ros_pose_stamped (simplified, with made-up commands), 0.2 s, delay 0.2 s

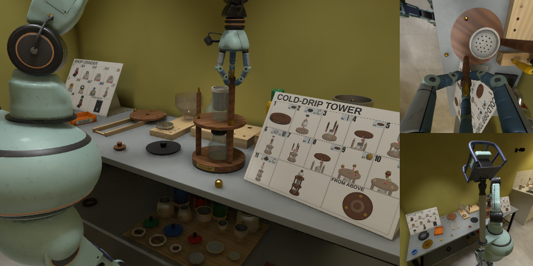R 381 -328 306, 0 0 -100, 87 -50 0, 16, tips 0 -16 146, 13 7 146, -14 7 146. Base. Camera -472 -760 473, 79 51 -34, 54 -84 0
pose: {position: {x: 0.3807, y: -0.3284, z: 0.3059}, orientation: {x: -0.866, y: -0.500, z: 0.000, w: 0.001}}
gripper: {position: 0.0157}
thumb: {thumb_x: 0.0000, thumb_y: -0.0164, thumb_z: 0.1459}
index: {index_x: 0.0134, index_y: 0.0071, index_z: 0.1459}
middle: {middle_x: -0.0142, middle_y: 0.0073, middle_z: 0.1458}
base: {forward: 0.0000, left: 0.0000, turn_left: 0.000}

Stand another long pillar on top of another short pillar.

pose: {position: {x: 0.3807, y: -0.3284, z: 0.3058}, orientation: {x: -0.866, y: -0.500, z: -0.001, w: 0.001}}
gripper: {position: 0.0375}
thumb: {thumb_x: 0.0000, thumb_y: -0.0272, thumb_z: 0.1457}
index: {index_x: 0.0232, index_y: 0.0127, index_z: 0.1461}
middle: {middle_x: -0.0237, middle_y: 0.0133, middle_z: 0.1457}
base: {forward: 0.0001, left: 0.0000, turn_left: 0.000}
